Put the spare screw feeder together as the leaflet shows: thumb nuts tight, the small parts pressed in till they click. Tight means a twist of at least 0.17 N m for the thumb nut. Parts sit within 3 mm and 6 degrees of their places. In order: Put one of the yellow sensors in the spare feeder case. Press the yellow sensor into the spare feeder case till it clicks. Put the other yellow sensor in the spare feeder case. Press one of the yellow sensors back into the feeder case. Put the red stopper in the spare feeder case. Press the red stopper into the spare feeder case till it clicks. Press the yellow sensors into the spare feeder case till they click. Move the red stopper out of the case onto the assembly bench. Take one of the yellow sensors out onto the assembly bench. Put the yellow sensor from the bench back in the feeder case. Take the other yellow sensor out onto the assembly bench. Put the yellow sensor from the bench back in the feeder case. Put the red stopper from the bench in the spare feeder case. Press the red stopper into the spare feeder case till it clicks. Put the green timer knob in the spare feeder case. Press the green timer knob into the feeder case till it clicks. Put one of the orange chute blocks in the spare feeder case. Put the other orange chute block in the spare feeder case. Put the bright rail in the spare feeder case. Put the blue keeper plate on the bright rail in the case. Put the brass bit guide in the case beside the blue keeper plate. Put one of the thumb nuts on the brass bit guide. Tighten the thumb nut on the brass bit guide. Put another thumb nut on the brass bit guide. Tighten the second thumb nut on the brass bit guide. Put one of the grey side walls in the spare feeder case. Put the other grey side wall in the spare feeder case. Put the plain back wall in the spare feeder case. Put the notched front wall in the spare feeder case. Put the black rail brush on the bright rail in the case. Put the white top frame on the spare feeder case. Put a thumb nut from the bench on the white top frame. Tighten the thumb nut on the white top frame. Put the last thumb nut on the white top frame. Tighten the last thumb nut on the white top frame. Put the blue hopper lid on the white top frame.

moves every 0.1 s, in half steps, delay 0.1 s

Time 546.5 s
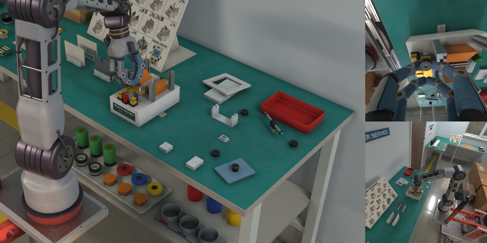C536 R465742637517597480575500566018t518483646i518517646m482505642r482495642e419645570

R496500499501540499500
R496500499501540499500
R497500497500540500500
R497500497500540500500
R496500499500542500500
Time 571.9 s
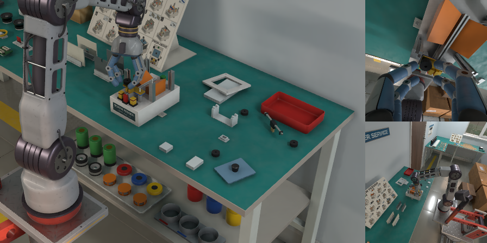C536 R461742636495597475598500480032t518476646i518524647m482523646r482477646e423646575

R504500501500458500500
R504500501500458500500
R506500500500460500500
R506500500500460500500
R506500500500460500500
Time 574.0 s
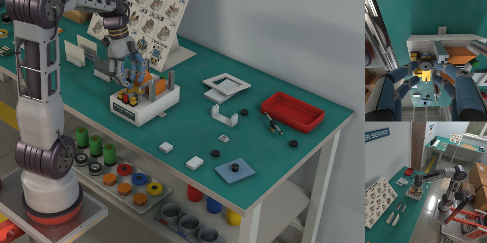C536 R465742638520597484565499576026t518479646i518521647m482520646r482479646e418645568

Rt500504500i500495500m500495500r500504500
Rt500499500i500500499m500495500r500504500
Rt500505498i500492497m500494498r500505498
Rt500514495i500479492m500483493r500517493
Rt500522490i500469485m500474486r500526486
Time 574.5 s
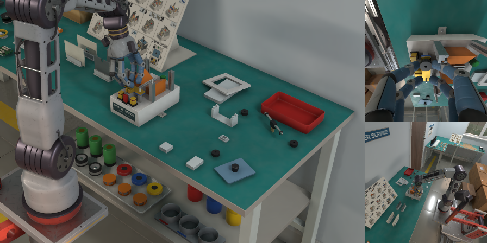C536 R465742638520597484565499576020t518482646i518518646m482510644r482490644e418645568

Rt500523489i500467483m500476486r500524486
Rt500523489i500467483m500480489r500520489
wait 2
R500500500500504500500
R499500499500512500500
R499500499499522501500
R498502496499532501500
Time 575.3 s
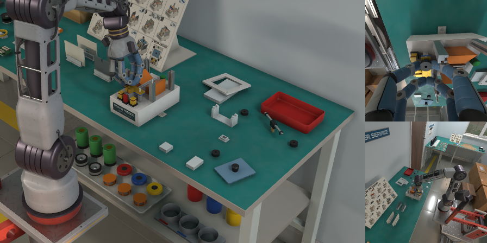C536 R465742637520597483569499573018t518483646i518517646m482505642r482495642e418645569

R497502497500538500500
R496500496500540500500
R496500496500540500500
R497500497500542500500
R496500499500542500500
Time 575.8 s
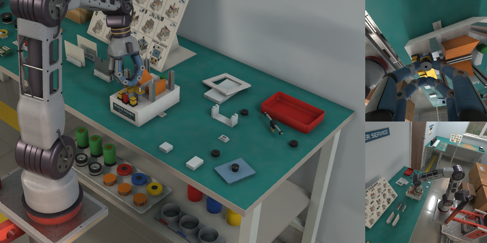C536 R464742637513597477588499547018t518483646i518517646m482505642r482495642e420646572

R496500499500542500500
R496500499500540500500
R496500499500540500500
R496500499500540500500
R496500499500542500500
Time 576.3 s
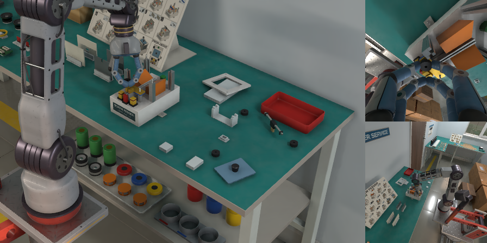C536 R463742636504597474599499513018t518483646i518517646m482505642r482495642e422646574

R496500499500542500500
R496500499500542500500
R496500499500540500500
R496500502500540500500
R496500502500540500500
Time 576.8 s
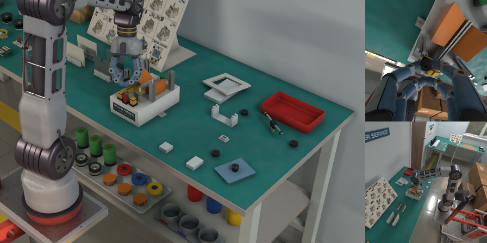C536 R461743636495597475597499477018t518483646i518517646m482505642r482495642e423646575

R494500500500542500500
R494500500500542500500
R496500502500540500500
R496500502500540500500
R496500502501536501500
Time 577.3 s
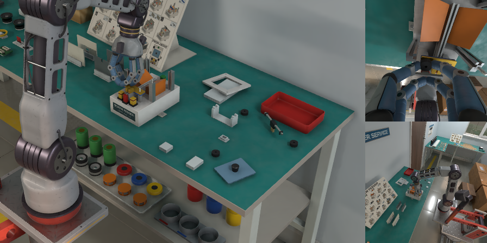C536 R460743637487597478583499445018t518483646i518517646m482505642r482495642e424646575

R497500500501528501500
R499500501500518500500
R500500500500510500500
hold
hold
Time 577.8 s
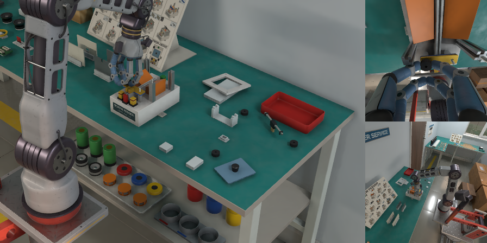C536 R460743637482597482572500430018t518483646i518517646m482505642r482495642e424646575

Rt500518493i500474489m500485492r500515492
Rt500506498i500491497m500495498r500505498
Rt500499500i500500501m500501500r500499500
Ri500501500
hold
Rt500500499i500501500m500500499r500500499
Rt500498500i500502500m500502500r500498500
Rt500494500i500505500m500509502r500491502
Rt500494500m500513503r500488503
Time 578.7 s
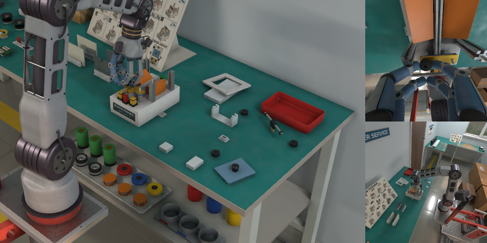C536 R460743637482597482572500430026t518478646i518521647m482510643r482490643e424646575

Rt500497500m500512503r500488503
Ri500501500m500508502r500492502
Rt500502500m500505501r500495501
Rr500497501
hold
hold
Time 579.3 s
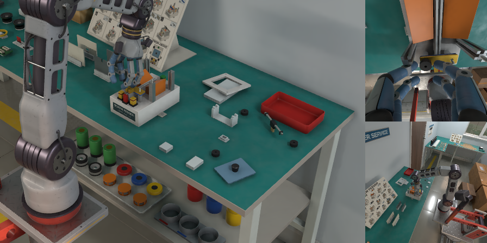C536 R460743637482597482572500430031t518477646i518524647m482523646r482477647e424646575

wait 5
R500500500500494500500
R500500500500488500500
R501500499500478500500
R503500497500468500500
R503500497500462500500
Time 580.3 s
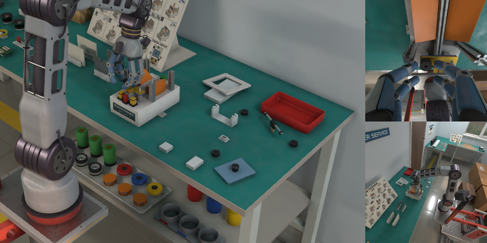C536 R460743637485597479581500441031t518477646i518524647m482523646r482477647e424646575

R504500498499460499500
R504500498499460499500
R504500498500458500500
R503498497500458500500
R503498500500458500500
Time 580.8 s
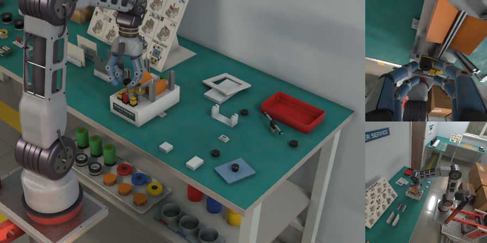C536 R461742636494597475596499473031t518477646i518524647m482523646r482477647e423646575

R504500501500460500500
R507502501500460500500
R506500500500460500500
R503500500500458500500
R503500500500460500500
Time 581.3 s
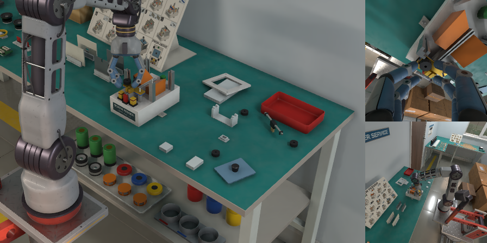C536 R463742636503597475600500508031t518477646i518524647m482523646r482477647e422646574

R506502500500460500500
R506500500500460500500
R504498501500458500500
R503498503500458500500
R504500501500460500500
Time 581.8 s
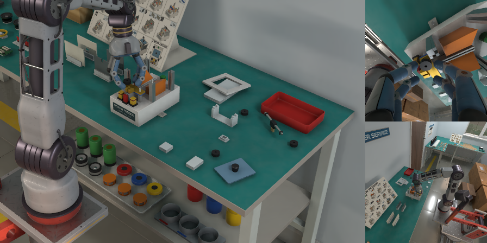C536 R464742636511597477591500543031t518477646i518524647m482523646r482477647e420646572

R504500501500460500500
R504500504500460500500
R504500504500460500500
R503500503500462500500
R501498501500472500500
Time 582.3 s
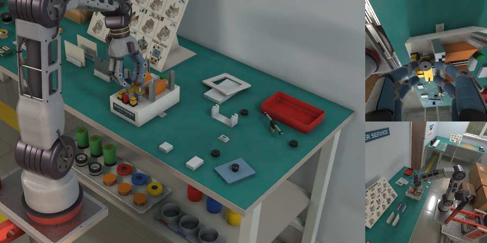C536 R465742637518597482571500571031t518477646i518524647m482523646r482477647e418645569

R500500503500482500500
R501500501500490500500
hold
hold
hold
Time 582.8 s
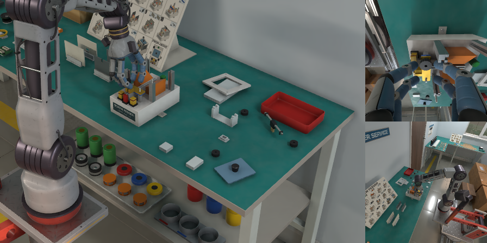C536 R466742637520597484564500577031t518477646i518524647m482523646r482477647e418645568

Rt501502500i500496499m500497500r500503500
Rt501506500i500494499m500494500r500507500
Rt500509500i500495500m500491500r500505500
Rt500504500i500496500m500496500r500505500
Rt500499500i500501500m500495500r500505500
Rt500505498i500493498m500494498r500507498
Rt500514494i500481492m500483492r500518492
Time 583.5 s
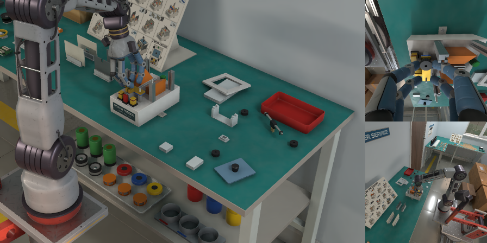C536 R465742637520597484564500577023t519481647i518520647m482515646r482485647e418645568

Rt500522490i500470485m500474485r500526485
Rt500523489i500469484m500477486r500523486
Rt500523490m500481490r500519489
hold
Ri500469485
hold
R501500501500502500500
R500500500500506500500
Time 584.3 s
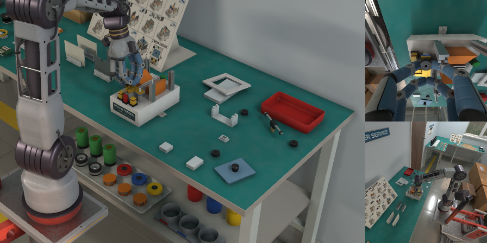C536 R465742637520597484564500577018t519483646i518517646m482505642r482495642e418645568

R500500500500512500500
R499502499500522500500
R497502497500532500500
R497502497500538500500
R497502497500540500500
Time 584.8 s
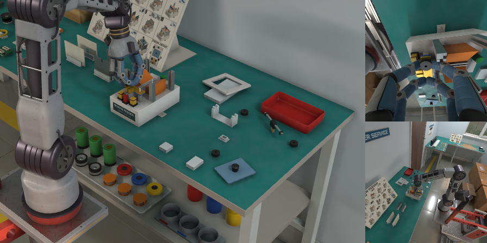C536 R465742637517597480577500564018t519483646i518517646m482505642r482495642e419645570

R496502499500542500500
R496500499500542500500
R496500499500542500500
R496500499500542500500
R496500499500542500500
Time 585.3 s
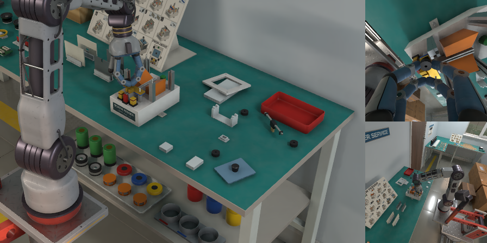C536 R464742636509597476594500533018t518483646i518517646m482505642r482495642e421646573

R497502500500540500500
R497502500500540500500
R497502500500542500500
R497502500499542499500
R496502499499542499500
